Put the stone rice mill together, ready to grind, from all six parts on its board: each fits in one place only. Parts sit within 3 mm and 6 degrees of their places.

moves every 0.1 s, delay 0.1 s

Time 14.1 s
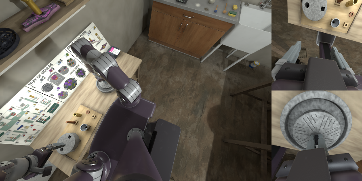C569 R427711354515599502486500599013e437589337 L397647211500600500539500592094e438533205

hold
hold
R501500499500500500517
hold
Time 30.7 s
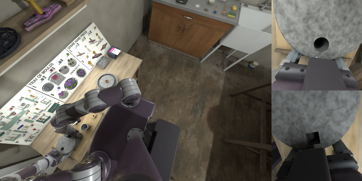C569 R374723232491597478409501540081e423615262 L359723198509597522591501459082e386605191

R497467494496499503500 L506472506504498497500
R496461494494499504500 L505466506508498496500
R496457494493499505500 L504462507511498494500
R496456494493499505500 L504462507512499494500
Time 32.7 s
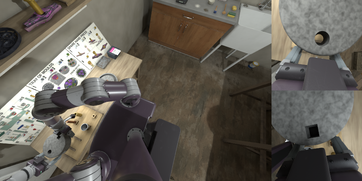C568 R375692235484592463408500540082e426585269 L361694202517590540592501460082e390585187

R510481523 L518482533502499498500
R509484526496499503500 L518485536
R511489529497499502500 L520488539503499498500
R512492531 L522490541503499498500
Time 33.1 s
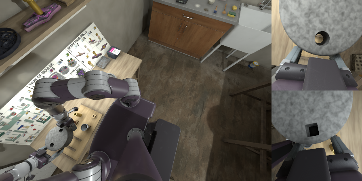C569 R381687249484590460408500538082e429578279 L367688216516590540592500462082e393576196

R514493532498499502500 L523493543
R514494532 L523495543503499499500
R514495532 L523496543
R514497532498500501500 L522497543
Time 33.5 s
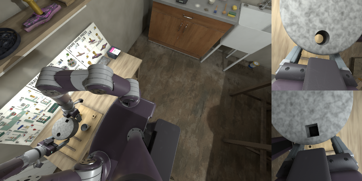C569 R386688262484590459407500537082e431576286 L373688229515590540593501463082e395573203

R514498533498500501500 L523498544503500498500
R514498533 L523499544
R514499533498500502500 L523499544503500498500
R514500532498500502500 L522498545503500498500
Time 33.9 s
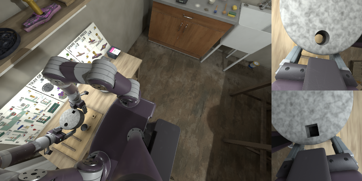C569 R394689280485590459407500536082e434575299 L381690246515590540593500464082e398573217

R515500532498500502500 L521498544
R516499532 L521499544502500498500
R516499531498500502500 L520498543502500499500
R516500531498499502500 L520496543501499499500
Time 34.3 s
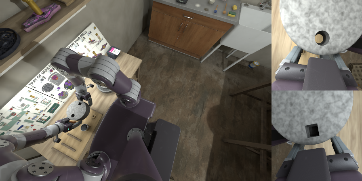C569 R400691295485590459407501535082e437576309 L388692262515591539594500465082e403574228

R516500532 L520496543501499499500
R517501532 L520497543501499499500
R517501532 L520498543501500499500
R517501532498500502500 L519497543501500499500
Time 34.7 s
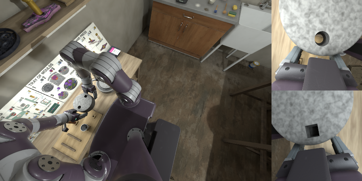C569 R407693311485590459406501535082e441578320 L395693277513592536594500465082e409576239

R516500532 L519497543501499499500
R516500530498499501500 L519498542501499499500
R515499530 L519498541501499499500
R515500530 L518497541
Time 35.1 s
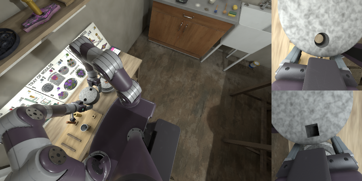C569 R414695326486590458406501533082e446581330 L402695292512594533594500467082e415578250

R514500529499500502500 L517496540502500500500
R514501527 L517495538501500500500
R514500524 L517494536
R513500522498500501500 L516494534502500499500
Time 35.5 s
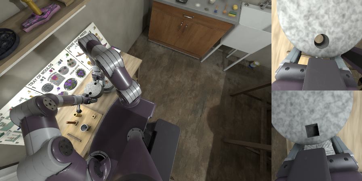C569 R419697339486590458405500532082e450583337 L407697304511594531595500468082e419580258

R512499519 L515494531502500499500
R511499518 L513494530502500500500
R510499517 L513494530
R509499516 L513493530502501500500
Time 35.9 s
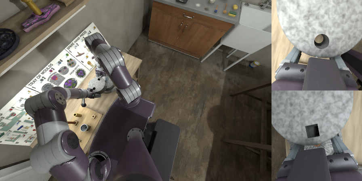C569 R424699351486590458405500532082e455588344 L413698316510595529595500469082e425584266

R509498516498500501500 L513493529502501500500
R509498515 L513494529502500500500
R509499515499501501500 L512495530502501500500
R509500515501501500500 L512495530
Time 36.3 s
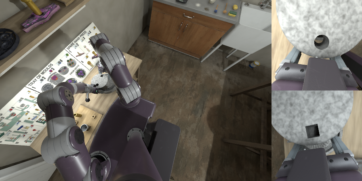C569 R428700359487590458405500530082e457591347 L417699324509596527595499470082e428587270

R508500516503501499500 L512495530503501500500
R508501514504501499500 L512497528502501500500
R506501510505501498500 L510498524502501501500
R505503505506501498500 L509498519
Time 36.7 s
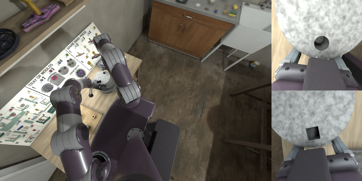C569 R432703369489594467405500530082e460593350 L421702333509597523595499470082e432595274

R502503499506501498500 L506498513503501501500
R500502495506501498500 L503498508502501501500
hold
R498496493 L502492507
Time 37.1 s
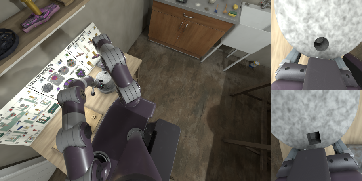C569 R433706370492597477404499530082e458592348 L422705335508597521596499470082e433599275

hold
R499495493498502500500
hold
hold
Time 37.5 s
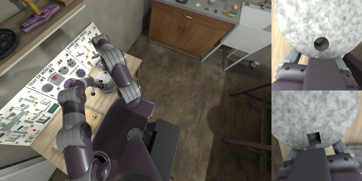C569 R433706370492597478404499530082e458592348 L422705335508597521596499470082e433599275

R499496492497504500500 L501493507504503500500
R499498491497505500500 L499496507504505500500
R499501491 L500499507
R499502491 L501500508
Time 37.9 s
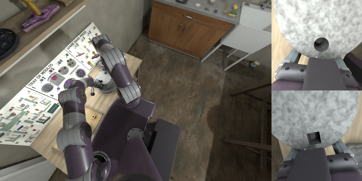C569 R433707370492597478405499532082e458593348 L421707335509597521595498468082e433601275

R500504491 L502500507
R500505492 L502499507
R499505492 L502499508
R499505493 L502499508
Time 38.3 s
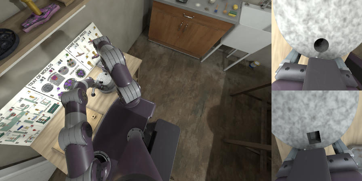C569 R433711370492597478405499533082e458596349 L421711335509597521594498467082e432605276

R499503493 L502497508
R499501493 L502495508
hold
L502492508
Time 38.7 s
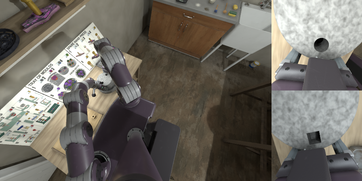C569 R432713371491597478405499533082e457599350 L421713335509597521595499467082e432608276

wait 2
R500497495 L501493506
R501497497 L501494504504502500500
R502498499498502500500 L500495502
R501498500 L500496501
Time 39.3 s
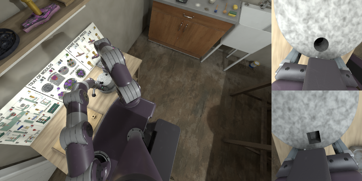C569 R433713371492597477406500533081e458600351 L421713336509597522594499467081e432608276

R501497500 L500498500
R502498501 L500500499
R502498502 L499500497
R502498503 L499498495
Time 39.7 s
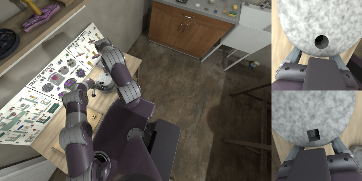C569 R433713372491597476406500534080e458600352 L420714336509597524594500466080e431608276

R501490502 L499489496
R501480500 L500479497
R500464499 L499464499
R499453497 L499455497
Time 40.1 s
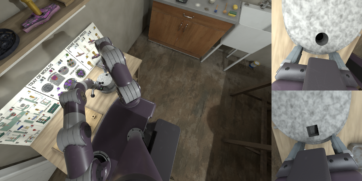C569 R433708373491597476406500534080e459594350 L420708335509597524594500466080e431599275

R497454487 L497457486499499500500
R495464474501501499500 L495467472497497500500
R490477460502501499500 L491479458495496500500
R486488450502501499500 L489489447494496499500
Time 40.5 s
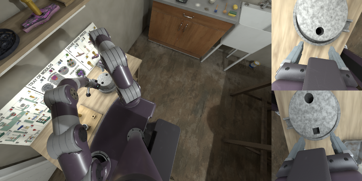C569 R431692366491597478406499535080e458578343 L418692328508597523595500468080e429583270

R485497445502501498500 L489495441494496499500
R485502444502501498500 L489497440494496499500
R485505444502501499500 L489497440494496499500
R484505445502502499500 L488496440494496498500
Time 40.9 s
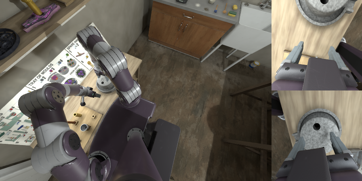C569 R425691345493598482407500537080e451573330 L413690305508598516597496474080e424573262

R484505446502502499500 L489496441494496498500
R483504445502501499500 L490497440494496498500
R483503446502501500500 L490498440494496499500
R483503446502501500500 L490499440495495499500
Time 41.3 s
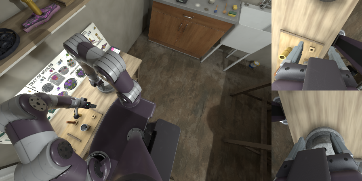C569 R418693322495599486408501539080e443572316 L408689281510599510598492480080e418567252

R484504445502502499500 L492499440496495499500
R485506444502502499500 L492499440496496498500
R484505445502501499500e491504477 L490499440497496499500e479494469
R482504447502501499500 L489499440498496499500
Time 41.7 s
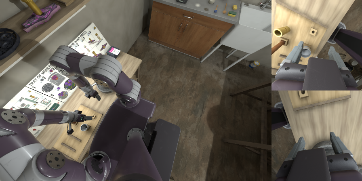C569 R412696300496599490409500541080e436573299 L404688257512599506599489487080e410564239

R482504447503501499500 L490498441498496500500
R484504446502501499500 L490499442498496500500
R484504446502501500500 L489498443499496501500
R483504447502502500500 L489497443499495501500
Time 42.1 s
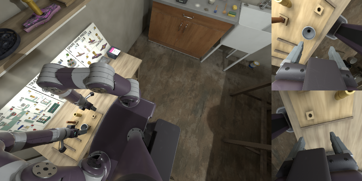C569 R405698279498600494410500543080e430575281 L399688233512599506599488493080e405562222

R483504446502502499500 L489497442498495502500
R484504447502501499500 L489498441498496503500
R485506450501501500500 L488499442498496503500
R486507456501501500500 L489499443497496504500
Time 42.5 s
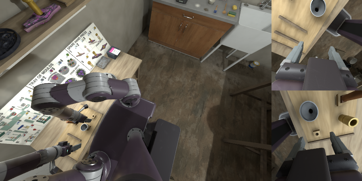C569 R398700257499600499410500544080e428581266 L394687209509599507600491500080e403561202

R490509469 L490497444497496504500
R495509482500500500500 L490496444496496504500
R499506492500500500500 L491496445496495503500
L491497448496496503500
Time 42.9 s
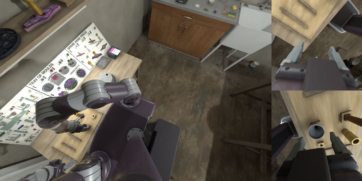C569 R395704246500600500411500545080e428587260 L389686186503600505600496506080e404560186

L493497458496497503500
L496498471496498502500
L499499486
hold
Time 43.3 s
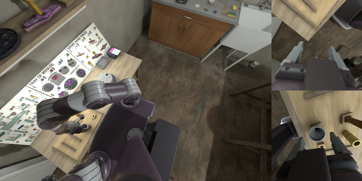C569 R394704245500600500411500545080e428587260 L386685170500600501600500510080e405561179

hold
L501499500
hold
hold
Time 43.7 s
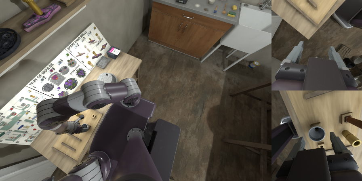C569 R394704245500600500411500545080e428587260 L386685170500600500600500510080e405561178

hold
R502499501
hold
R501499501
hold
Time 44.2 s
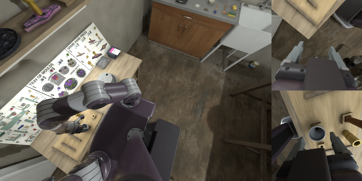C569 R395704245500600500411500545080e428587260 L386685170500600500600500510080e405561178

hold
R500505499
R500512498
R500519498500501500500
R499521498
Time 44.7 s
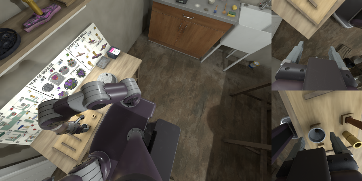C569 R394708245500600500411500545080e427592259 L386685170500600500600500510080e405561179

R500517499
R501511500
hold
R502501501
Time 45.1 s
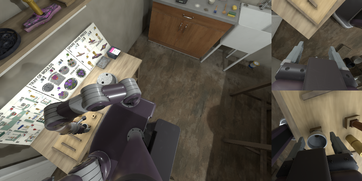C569 R394714244500600500411500546080e426597259 L386685170500600500600500510080e405561179

hold
R501499501499500500460
R501499501499500500460
R501499501500500500460
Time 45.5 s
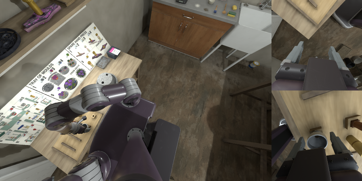C569 R394714244500600500411500546058e426597259 L386685170500600500600500510080e405561179

R502499500500500500490
R502498500500500500490
R501494500500500500490
R500487500
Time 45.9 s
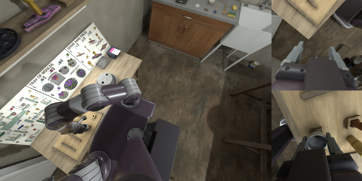C569 R394714244500600500411500546057e426596259 L386685170500600500600500510080e405561179

R501478501
R501472501
R501474501
R501481500
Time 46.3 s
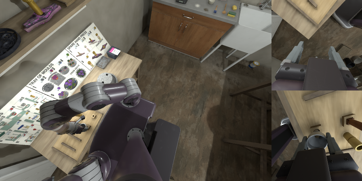C569 R394707244500600499411500546057e427590260 L386685170500600500600500510080e405561179

R502490500
hold
R501499501
hold
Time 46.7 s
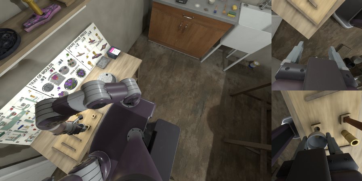C569 R394702244500600500411500546057e428586260 L386685170500600500600500510080e405561179

hold
hold
R504498507
R506496517500499500500
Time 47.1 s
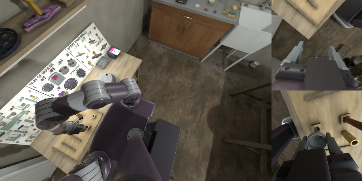C569 R394702245500600500411500546057e428585261 L386685170500600500600500510080e405561179

R510492532
R514489544500499500500
R518487552
R519487555501499500500
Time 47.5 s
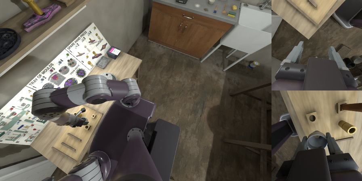C569 R399698262500600499410500545057e429578271 L386685170500600500600500510080e405561178

R518487554501498500500
R517487554501498499500
R517486555
R517486556501499500500
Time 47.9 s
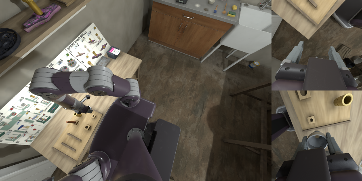C569 R405693284500600499410500543057e431570286 L386685169500600500600500510080e405561178

R517486555501498500500
R517486554
R518486555501499499500
R519487556501499499500
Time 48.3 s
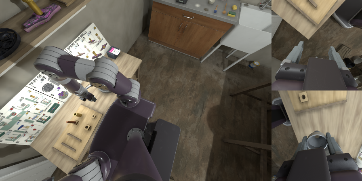C569 R412687307500600499409500541057e436564302 L386685169500600500600500510080e405561178

R518488556501498500500
R517488555
R517487555501499500500
R518488553501499499500
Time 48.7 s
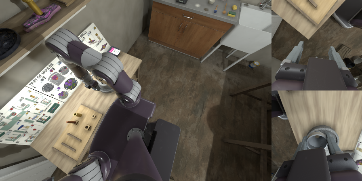C569 R418682329499600499408500539057e444561317 L386685169500600500600500510080e405561178

R515493543501499499500
R512499531501499499500
R506504518
R503507508
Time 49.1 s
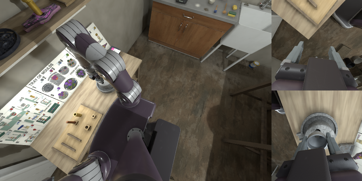C569 R423681342500600499407500538057e448561324 L386685169500600500600500510080e405561178

R501506502
hold
hold
hold
R501507500501499501500
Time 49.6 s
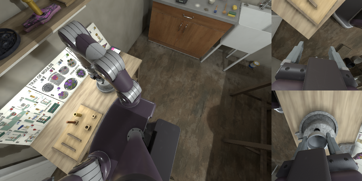C569 R423683344500600500407500537057e447563325 L386685169500600500600500510080e405561178

R501515500
R501515500
R501512500
R501511500
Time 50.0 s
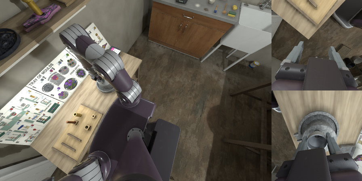C569 R423688344500600500407500537057e446566327 L386685169500600500600500510080e405561178

R501510500
R501507501
R501505501
hold
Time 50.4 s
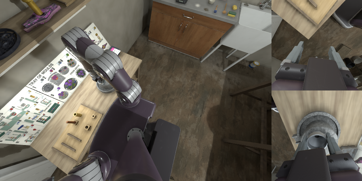C569 R423692344500600500407500537057e444570328 L386685169500600500600500510080e405561178

hold
hold
R501502501500500500517
hold
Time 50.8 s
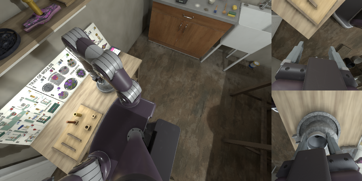C569 R423692344500600500407500537068e444571328 L386685169500600500600500510080e405561178

hold
R501499500
R501494500
R501487500
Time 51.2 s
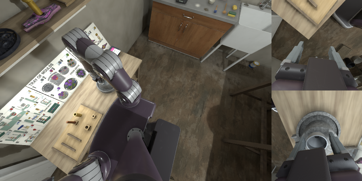C569 R423693344500600501407500537074e444571328 L386685169500600500600500510080e405561178

R500479498500502501500
R497471493499505501500
R490473482499509501500
R480482468498514502500
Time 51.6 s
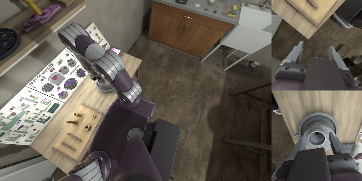C569 R421682340498600500410498543074e446562323 L386685169500600500600500510080e405561178

R472492458498518502500
R469499455498519503500
R468502454498519503500
R468503454497519503500
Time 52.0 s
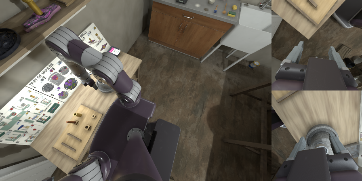C569 R410681325495600500422497563074e442561315 L386685169500600500600500510080e405561178

R468504454497518503466
R469504454498518504500
R469504453498519504500
R469503453497519504500
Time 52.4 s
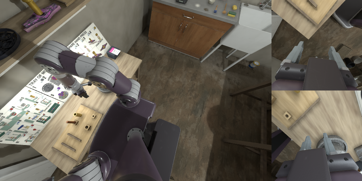C569 R395683303491600499445495583040e434565299 L386685169500600500600500510080e405561178

R470503454497519503500
R470503454497519503500
R471504454498519503500
R471504453498519504500
